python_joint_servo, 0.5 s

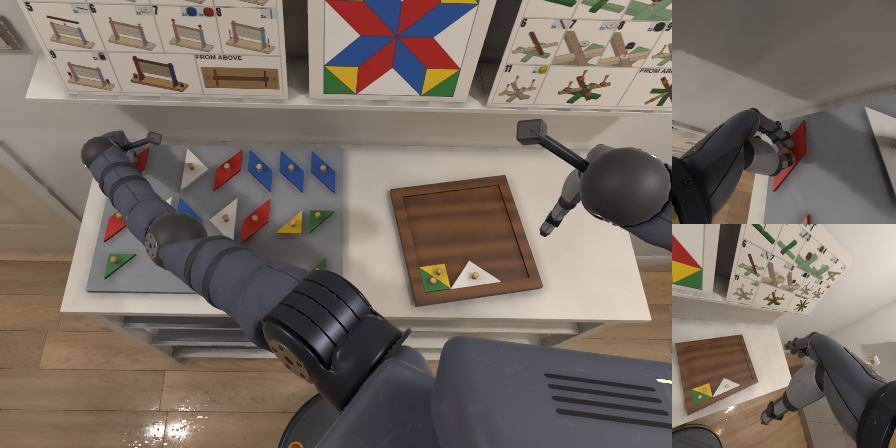R joints 116 6 -84 104 -99 98 -83, 432 86 465, 0 0 -100, 100 0 0, 96, tips 15 -12 123, 21 106 124, 4 106 125, -13 107 122, -28 104 102. L joints -10 57 59 23 51 -40 -24, 146 893 39, 0 0 -100, -42 -91 0, 8, tips 15 -35 125, 24 -56 125, 6 -59 126, -10 -40 66, -21 -39 59. Torso joints 833. Base. Camera -24 141 1057, 33 25 -91, 65 -76 3
right.servo_j([2.025, 0.096, -1.460, 1.813, -1.735, 1.705, -1.446])
right.gripper.move(0.096)
right.move_thumb(0.015, -0.012, 0.123)
right.move_index(0.021, 0.106, 0.124)
right.move_middle(0.004, 0.106, 0.125)
right.move_ring(-0.013, 0.107, 0.122)
right.move_little(-0.028, 0.104, 0.102)
left.servo_j([-0.175, 0.995, 1.026, 0.397, 0.896, -0.700, -0.417])
left.gripper.move(0.008)
left.move_thumb(0.015, -0.035, 0.125)
left.move_index(0.024, -0.056, 0.125)
left.move_middle(0.006, -0.059, 0.126)
left.move_ring(-0.010, -0.040, 0.066)
left.move_little(-0.021, -0.039, 0.059)
torso.move(0.833)
base.move(0.000, 0.000, 0.000)

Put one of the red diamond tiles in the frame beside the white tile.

right.servo_j([2.026, 0.097, -1.459, 1.814, -1.734, 1.705, -1.446])
left.servo_j([-0.230, 0.975, 1.041, 0.487, 0.881, -0.737, -0.350])
left.gripper.move(0.000)
left.move_thumb(0.015, -0.040, 0.124)
left.move_index(0.024, -0.054, 0.125)
left.move_middle(0.006, -0.058, 0.125)
left.move_ring(-0.010, -0.040, 0.064)
left.move_little(-0.021, -0.039, 0.057)
